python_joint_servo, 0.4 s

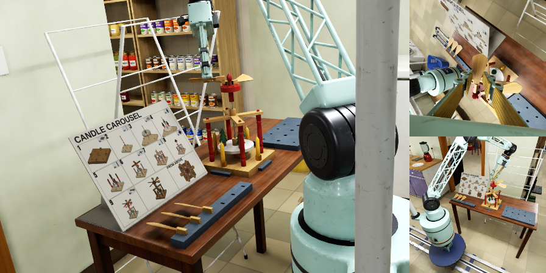R joints 51 36 79 8 92 -71, 517 -526 338, -17 43 -89, 27 -85 -46, 32. Torso joints 25. Base. Camera -14 801 579, 37 -87 -31, -93 -36 -11
arm.servo_j([0.890, 0.628, 1.371, 0.142, 1.605, -1.232])
arm.gripper.move(0.032)
torso.move(0.025)
base.move(0.000, 0.000, 0.000)

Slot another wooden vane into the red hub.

arm.servo_j([0.884, 0.633, 1.385, 0.129, 1.585, -1.230])
arm.gripper.move(0.000)
